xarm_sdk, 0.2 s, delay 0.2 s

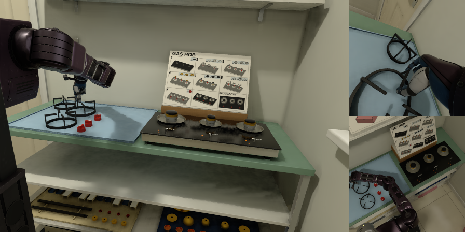R 603 66 71, -8 -7 -99, 76 64 -11, 31, tips 12 10 105, 14 69 105, 5 38 53, -8 35 48, -18 35 43. Base. Camera -519 -540 417, 94 7 -33, 9 -99 6
arm.set_servo_cartesian([602.7, 65.7, 70.7, -173.8, 0.1, 129.9])
arm.set_gripper_position(325)
arm.move_thumb(12.5, 9.8, 104.7)
arm.move_index(13.6, 68.9, 105.4)
arm.move_middle(5.4, 37.6, 53.1)
arm.move_ring(-8.2, 34.9, 47.7)
arm.move_little(-18.1, 34.9, 42.8)
base.move(0.0, 0.0, 0.0)

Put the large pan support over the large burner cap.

arm.set_servo_cartesian([602.6, 65.8, 86.1, -173.6, 0.1, 129.9])
arm.set_gripper_position(167)
arm.move_thumb(14.6, 34.7, 99.5)
arm.move_index(15.4, 44.2, 100.4)
arm.move_ring(-8.2, 35.4, 47.2)
arm.move_little(-17.9, 35.4, 42.3)
base.move(-0.1, 0.1, 0.0)
